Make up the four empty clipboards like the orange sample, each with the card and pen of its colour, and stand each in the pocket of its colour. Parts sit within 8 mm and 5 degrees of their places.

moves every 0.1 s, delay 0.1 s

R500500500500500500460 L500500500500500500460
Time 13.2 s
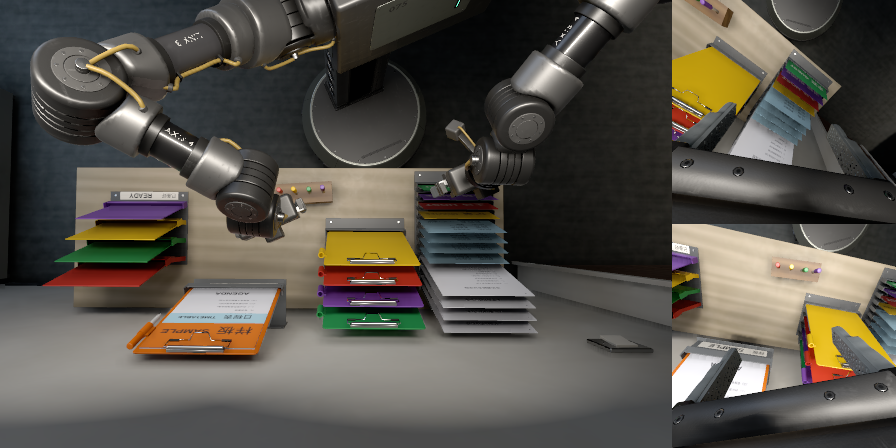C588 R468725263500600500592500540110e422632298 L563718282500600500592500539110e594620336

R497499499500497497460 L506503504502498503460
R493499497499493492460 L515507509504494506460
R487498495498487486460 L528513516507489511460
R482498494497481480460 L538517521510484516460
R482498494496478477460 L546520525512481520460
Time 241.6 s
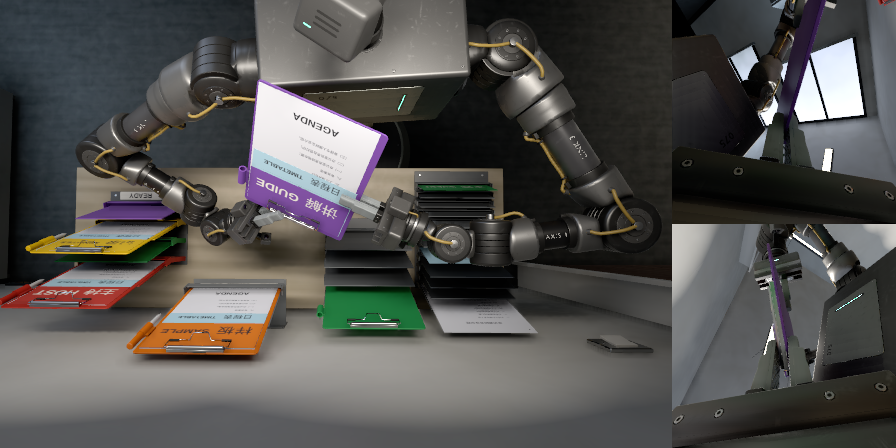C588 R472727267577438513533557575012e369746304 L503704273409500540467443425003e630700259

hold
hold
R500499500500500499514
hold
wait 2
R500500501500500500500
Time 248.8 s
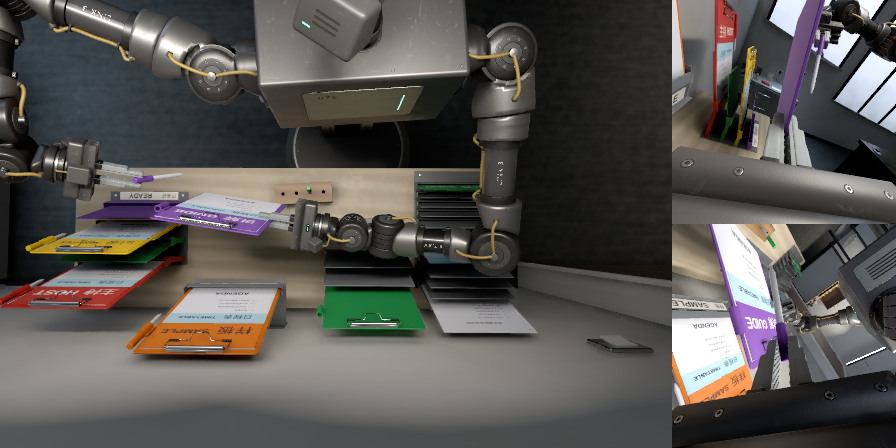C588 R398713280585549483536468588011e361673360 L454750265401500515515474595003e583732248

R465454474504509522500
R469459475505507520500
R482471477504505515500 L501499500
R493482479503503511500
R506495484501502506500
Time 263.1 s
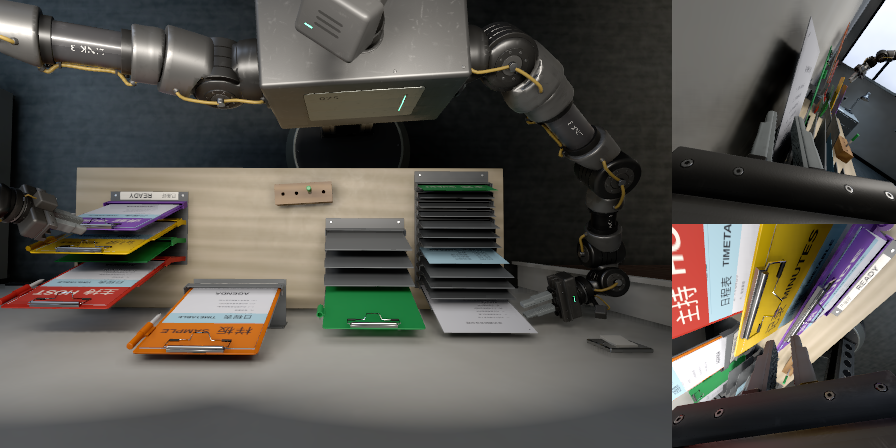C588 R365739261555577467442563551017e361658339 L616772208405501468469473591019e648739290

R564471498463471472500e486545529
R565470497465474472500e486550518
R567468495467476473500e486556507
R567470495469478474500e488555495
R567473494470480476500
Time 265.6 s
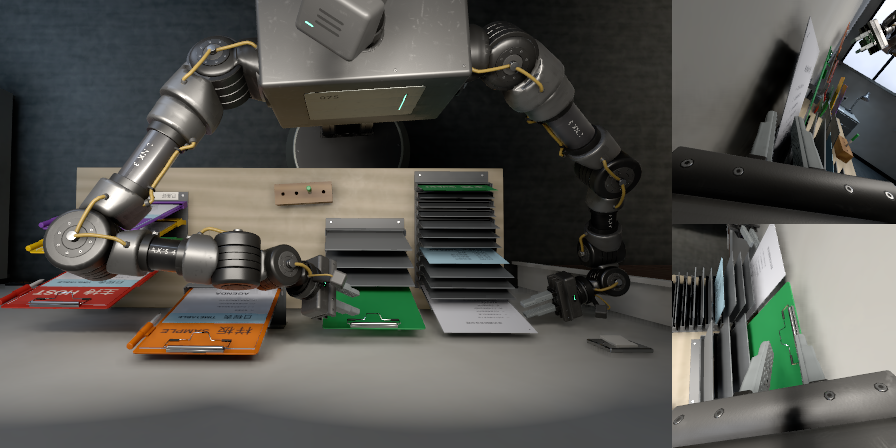C588 R512726217565565461500449414028e407674247 L616772208405501468469473591019e648739290

R507517481
R503508491
hold
hold
hold
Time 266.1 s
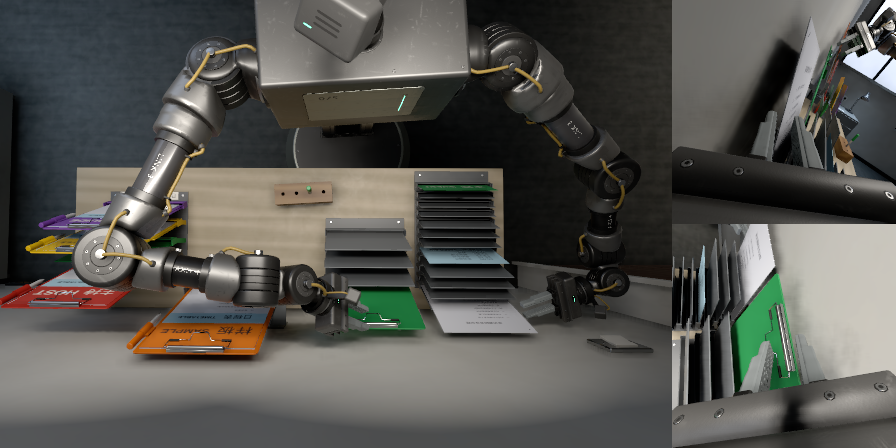C588 R515731210564566460500448414028e409678244 L616772208405501468469473591019e648739290

hold
hold
R499501500
hold
R499500500
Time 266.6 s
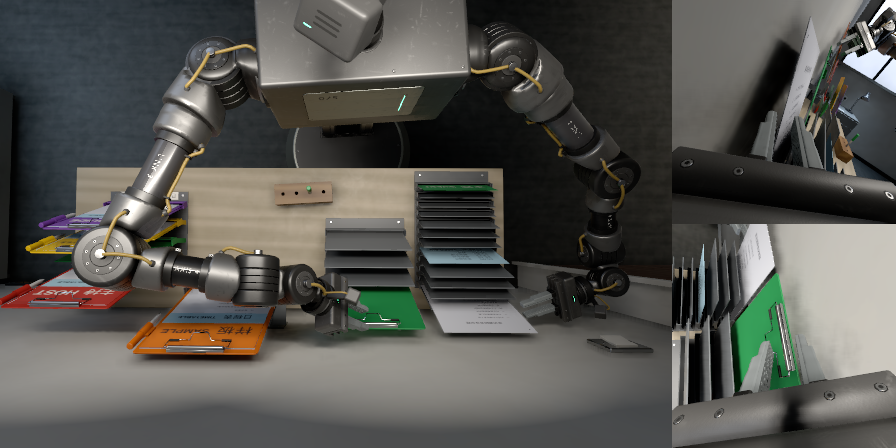C588 R515732210564566460499448414028e409678244 L616772208405501468469473591019e648739290

hold
hold
hold
R500508495 L494500498
R500517490 L488500496499500499500
R499522488 L485500495
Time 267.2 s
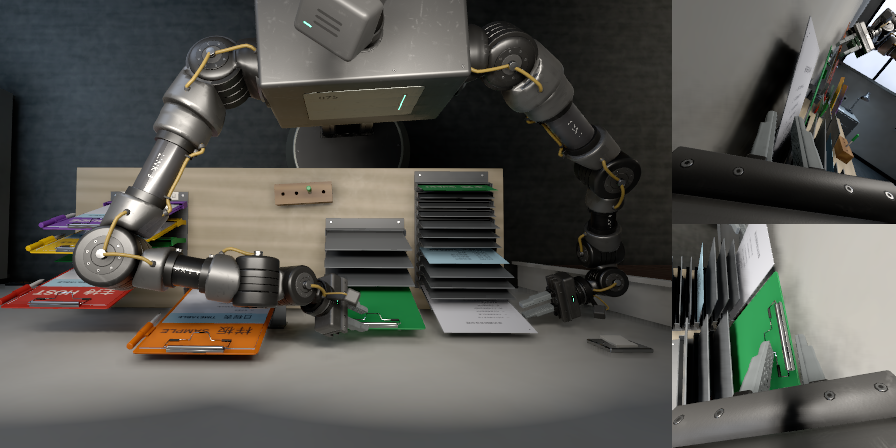C588 R515736208564566460499448414028e409681244 L613772207405502468468474591019e648738289

R499519489502500500500 L487500496
R499512497506500500500 L491500500498504501500
R500505506510500500500e501496500 L497498505496508502500
R501500512515500500500 L500498508495511502500
R501499516518500500500 L500498509495512502500
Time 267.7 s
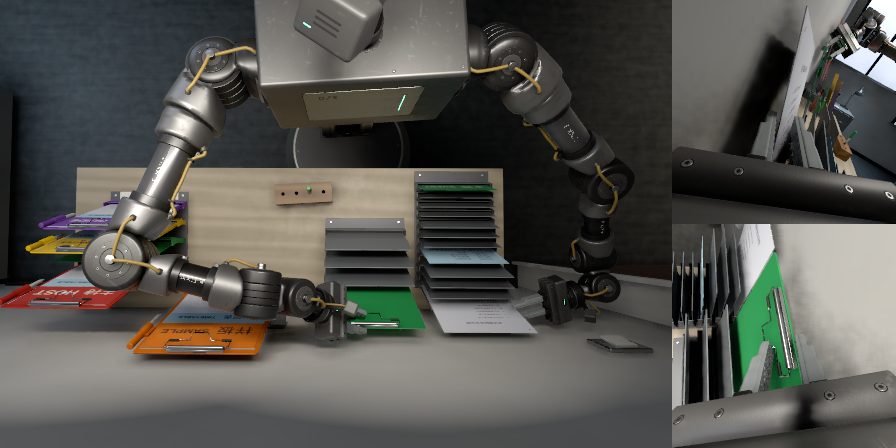C588 R515740208564570469499460408028e410683243 L610772208403499477477478595019e644741286

R500501518520500500500 L499499508495512502500
R499502518521500500500 L499499508495512502500
R499501518521500500500 L499498508495512502500
R500500518520500500500 L499498507495510502500e482499481
R500500516517500500500 L500498504497506502500e490498488
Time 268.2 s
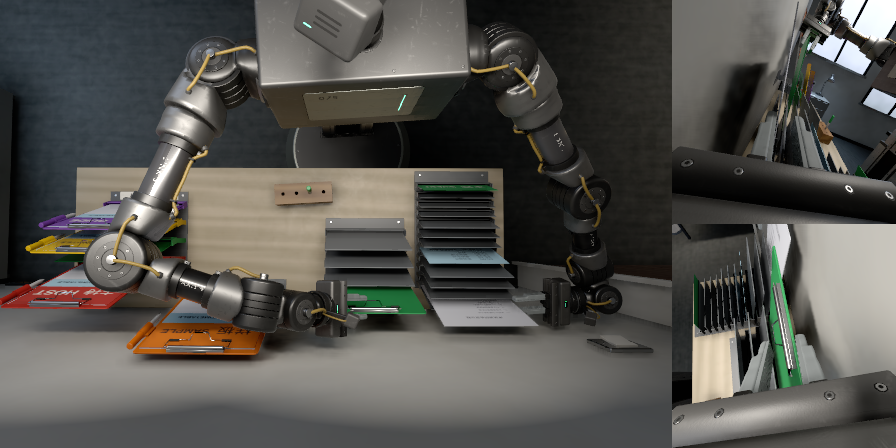C588 R515740217564577498499498400028e412682242 L610771212400494498498486599019e634744277

R500501513513500500500
R500501508507500500500
R501500504503500500500
R500499501
R500499500500500500472 L499500500500500500481
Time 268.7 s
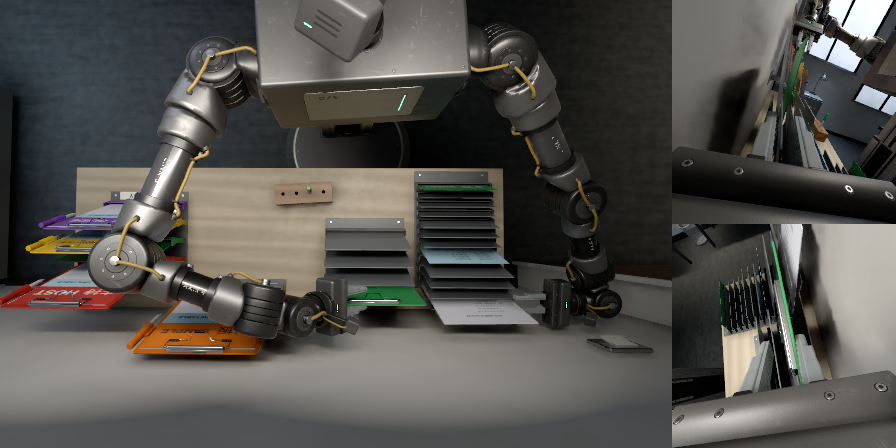C588 R515740220564577505499507400028e413683242 L610771212400493499500486599019e633744275

hold
hold
R500500500
hold
hold
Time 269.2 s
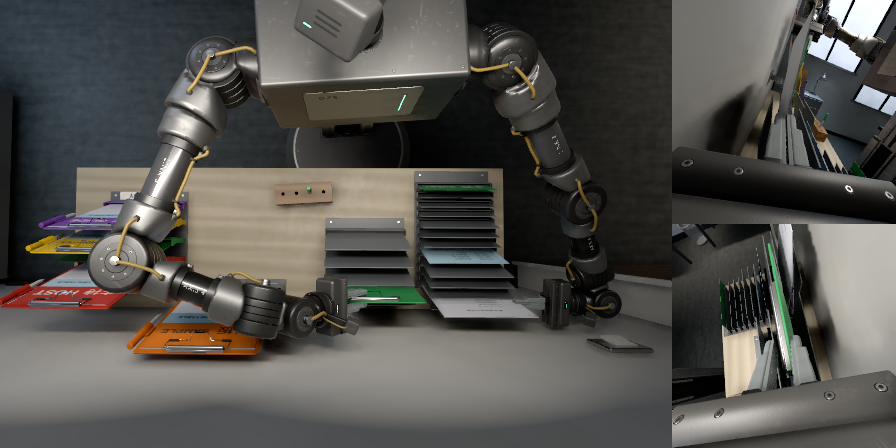C588 R515740220564577505499507400012e413683242 L610771212400493499500486599000e633744275

hold
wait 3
R500488501498500500500 L503488499498500501500
R500475502497500500500 L505476499497500504500e516489508
R500462503496500499500 L506468500495499509500e516492508
R500456504496500499500 L506468502494499513500e508498507
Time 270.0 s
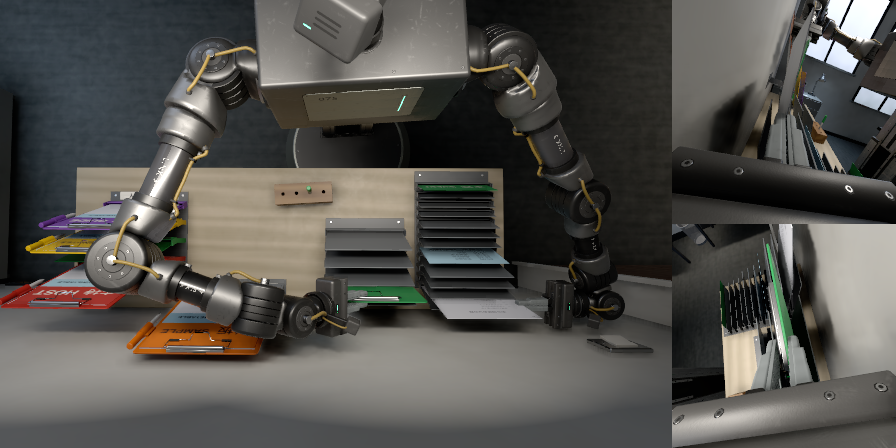C588 R515734220564577503499505400012e412678243 L611765212401489499501489599000e637741277

R500447505495500499500 L505468503493499514500e506503508
R500440504494500500500 L503467505492500512500
R500438505494500500500 L500467509489500507500
R500443506495500499500 L498466513487500501500
R498458508498502498500e496476513 L494464514486499495500
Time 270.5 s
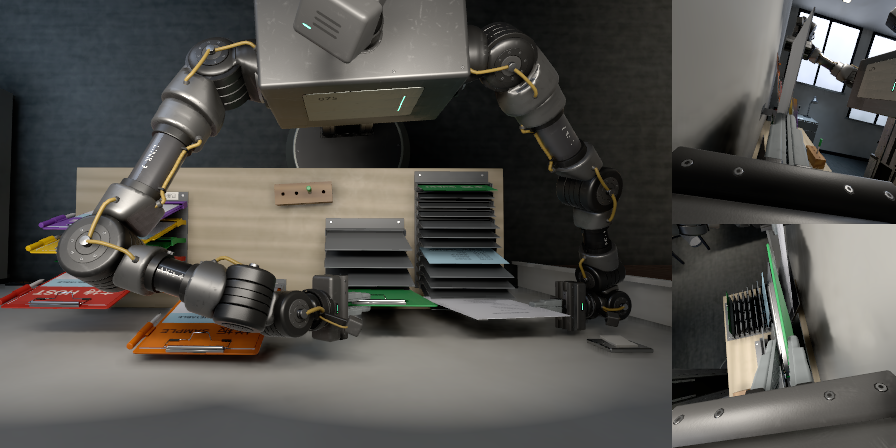C588 R515707223564577496499496400012e412661249 L612749214404472502501503600000e644740284

R494474510502505498500 L491461513487499492500
R488497514508509497500 L489458507492499492500
R483515518514513495500 L489456501497499493500
R478531522519516494500 L491462500506499495500
R476536525522518493500 L495470504514499496500
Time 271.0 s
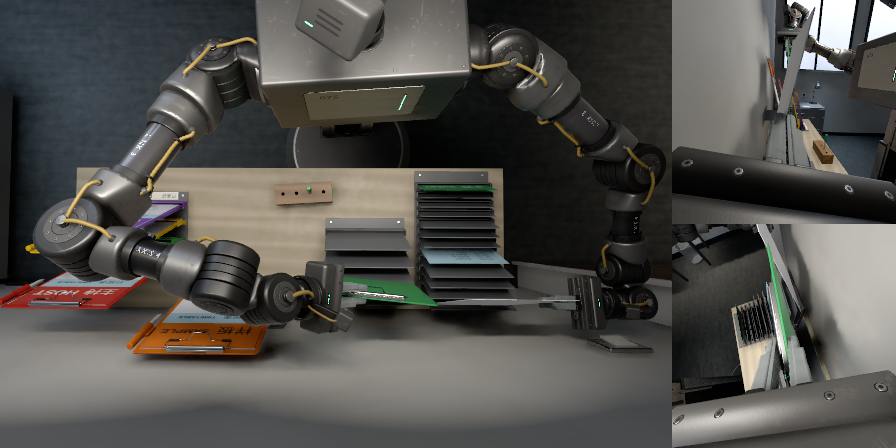C588 R510702230567574496484509402012e402665252 L608729218401484504501517598000e656723291

R477536525524518492500 L499478511524499498500
R479532524525517491500 L503481517531500499500
R479527520525515489500 L504482521537500499500
R479522515525514487500 L504480523540499499500
R479517510525513485500e463539528 L500479523542499498500
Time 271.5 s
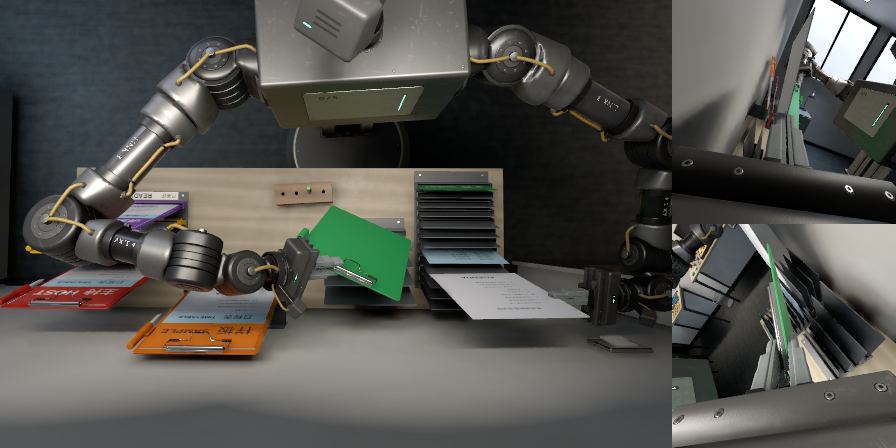C588 R498720241580560504462556426012e383687260 L608717226401489495500461592000e665712305

R480513507524512483500 L496478522542500497500
R481509505523510482500 L487478519542502496500
R482505503523509481500 L478477516542503496500
R482502499523509480500 L464476512543505494500
R483501498522508479500 L454476508543507493500
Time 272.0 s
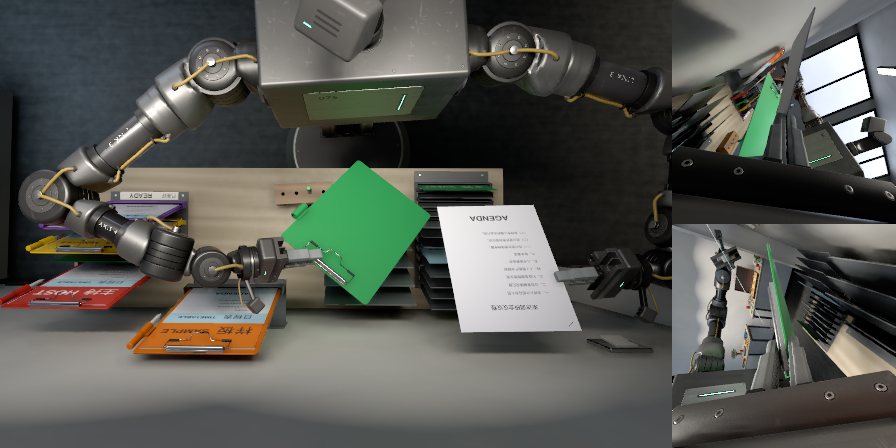C588 R490724244594532507473587459012e369705276 L602707235400500494497413548000e669702314

R483500498522508478500 L444475506543509492500
R482499498522507479500 L440475504542510492500
R483499500522506479500 L437475504541510492500
R484499503523504479500 L437475504541510492500
R485499508524501480500 L438476505540510492500
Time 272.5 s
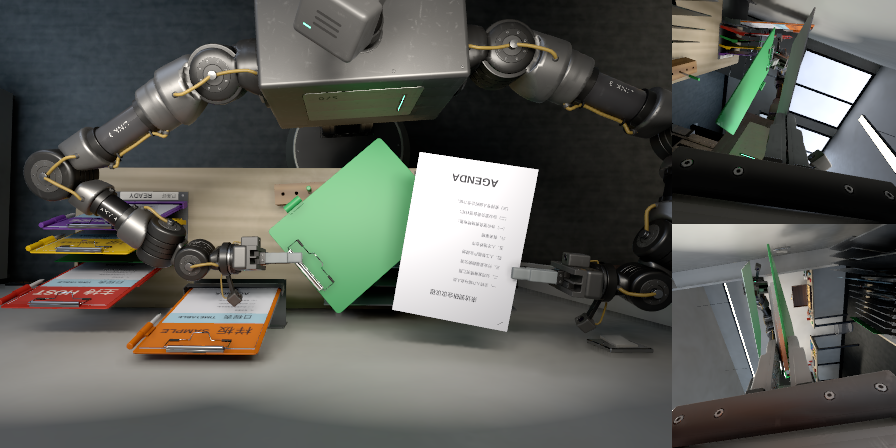C588 R480724244599489499511599503012e363717289 L569693238402512518483406471000e661699293

R485499511524498480500e498516513 L438477507539509493500
R487500517523494481500 L437482511536508493500
R489502522523490481500 L437488517532507494500
R491503527521485483500 L439496523525505495500
R494504532520482484500 L440502530519503496500
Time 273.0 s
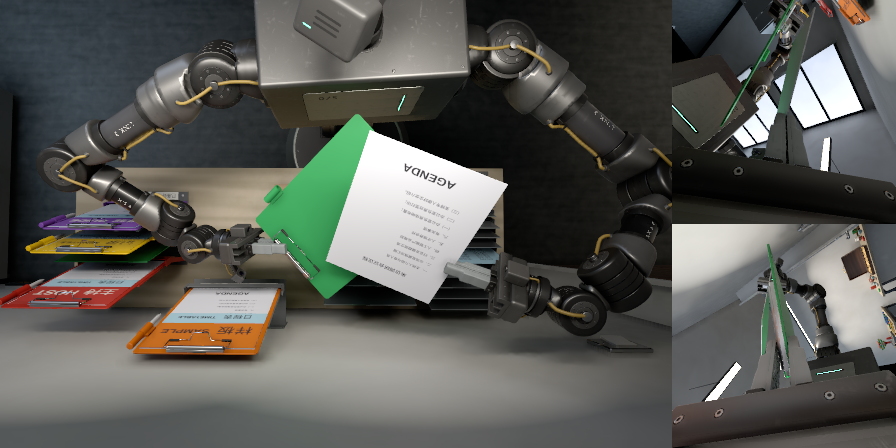C588 R474725252591458500537581545012e363726294 L538686245407508537466439428000e644704271

R496505534517480485500 L443508535513501497500e476517479
R497505533515481486500 L447513537508500499500e478516483
R498504526512484489500 L450516537505499499500
R499503518509488493500 L454516536504499499500
R500502509505494496500 L463514529
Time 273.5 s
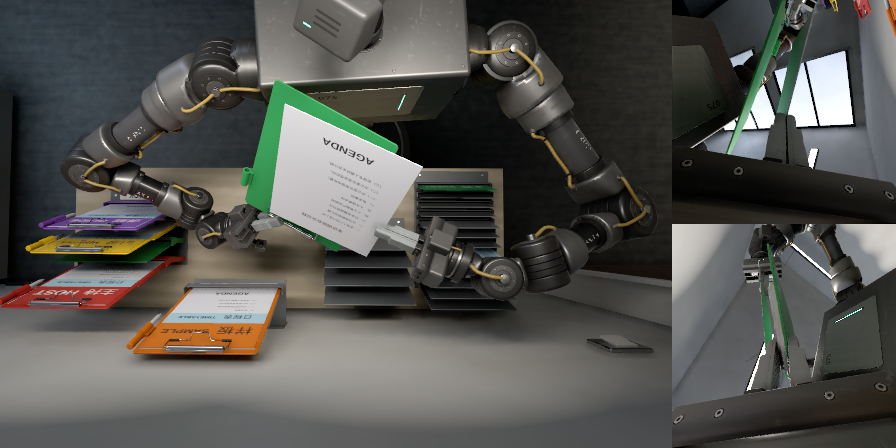C588 R472727267578439513534559573012e368737295 L511692263408506539463453420000e631712260

L474511521502500500500
L488510512
L498510507
L503510505
L503509504
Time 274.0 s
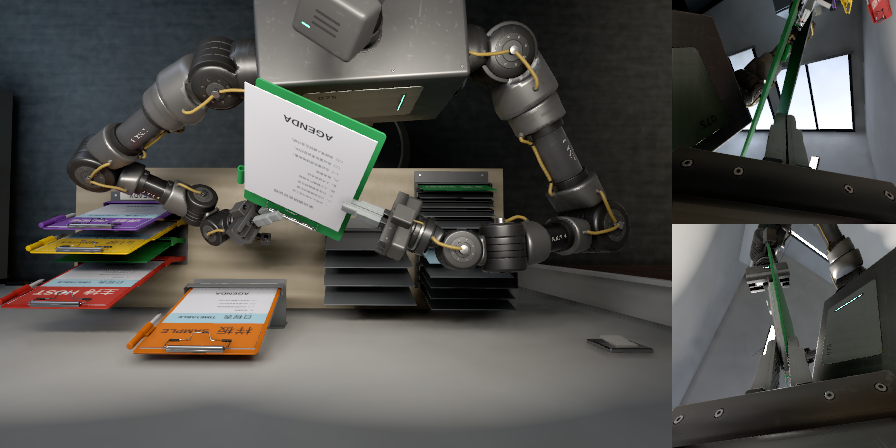C588 R472727267577437514534558574012e368738295 L504697269408506539463454419000e627716258

L501506502
hold
hold
hold
hold
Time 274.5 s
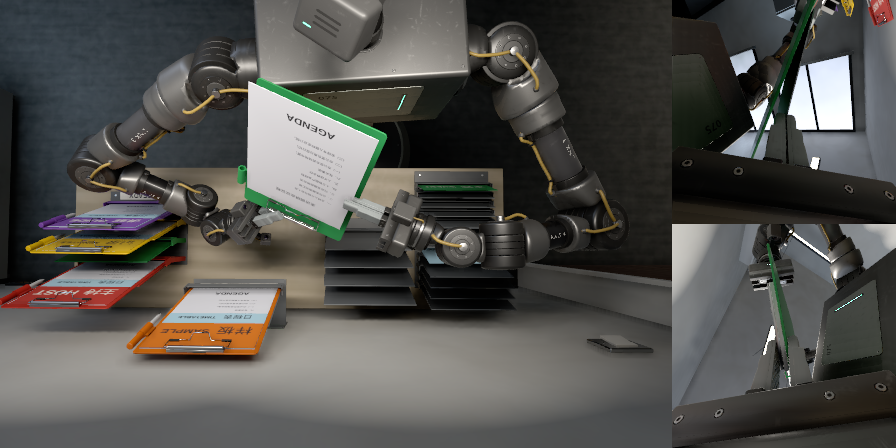C588 R472727267577437514534558574012e368738295 L504699270408506539463454419000e627717259

hold
hold
R501499501 L501500501
hold
hold
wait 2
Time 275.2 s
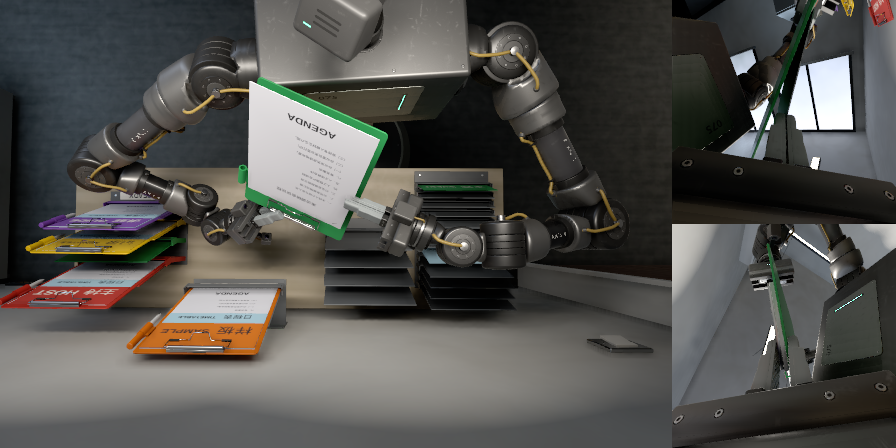C588 R472727267577437514534558574012e368738295 L505699270408506539463454419000e628717259

L500500501500500500510
L500500501500500500508
hold
hold
L502499499
L509496496
